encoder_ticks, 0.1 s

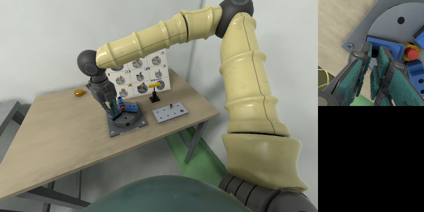R joints 123 26 72 118 -65 -75 -123, 561 45 126, 0 0 -100, 46 -89 0, 11. Torso joints 531. Base. Head -21 44. Camera 127 -29 523, 67 -26 -69, -36 -93 0
3444,2342,2866,3396,1307,1199,648,11,531,0,0,2048,1811,2546

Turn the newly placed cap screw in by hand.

3483,2321,2827,3394,1336,1236,947,0,529,0,0,2048,1813,2546
